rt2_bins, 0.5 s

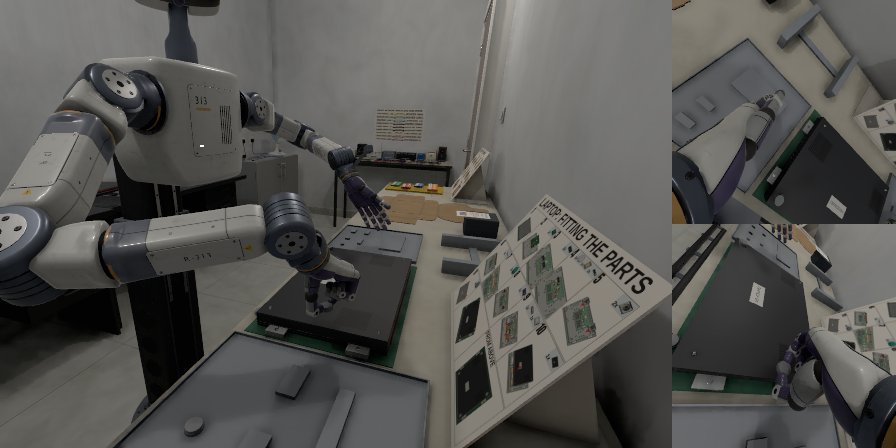R 506 -199 49, 0 2 -100, 33 94 2, 9, tips 17 30 107, 18 63 108, 6 45 63, -10 43 56, -22 42 51. L 465 256 110, 30 -81 -50, -54 -58 61, 30, tips 56 -104 74, 27 -143 97, 4 -154 102, -18 -145 97, -40 -123 85. Base. Camera 688 -690 380, -31 90 -30, 94 33 3

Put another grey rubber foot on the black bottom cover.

0 150 204 128 128 128 119 255 128 128 128 128 128 128 128 128 128 128 128 128 128 128 128 128 128 128 128 128 128 177 128 128 128 128 128 128 128 128 128 128 128 128 128 128 128 128 128 128
